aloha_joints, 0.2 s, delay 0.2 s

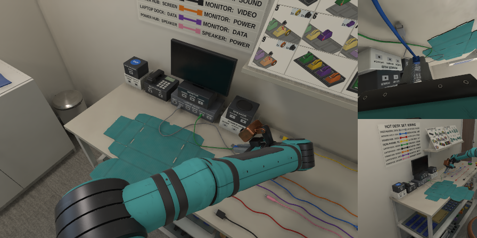R joints 22 12 98 45 87 -115, 731 -105 908, 9 73 -68, -99 13 1, 14. Camera 226 -213 1555, 53 43 -73, 66 -76 3
[0.392, 0.215, 1.711, 0.792, 1.519, -2.000, 0.13]

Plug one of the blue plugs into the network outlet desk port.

[0.205, 0.048, 1.788, 0.839, 1.295, -1.671, 0.00]
